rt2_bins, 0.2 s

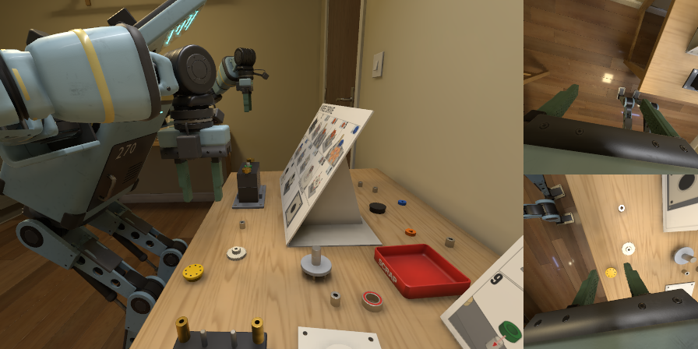R 432 -347 131, 0 0 -100, 100 -1 0, 46. L 448 363 248, 0 0 -100, 0 -100 0, 110. Base. Camera 570 -757 297, -6 95 -30, 100 5 -5

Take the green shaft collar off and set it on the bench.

0 133 156 132 128 128 128 148 128 128 128 128 128 128 0 128 128 128
